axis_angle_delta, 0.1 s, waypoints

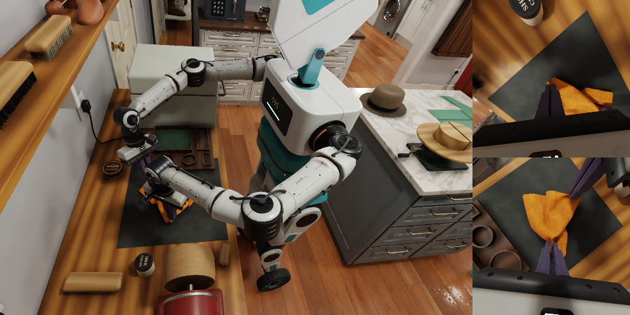R 561 -35 54, -16 24 -96, 82 57 0, 6. L 509 119 40, -7 -7 -99, 76 -64 0, 2. Base. Camera 529 623 830, -29 -65 -71, -95 30 11

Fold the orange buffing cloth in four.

right position: 0.0 0.0 0.0; gripper: 0.5
left position: 0.0 0.0 0.0; rotation: 0.54 -0.22 -0.81 0.6; gripper: 0.4
base: 0.0 0.0 0.0
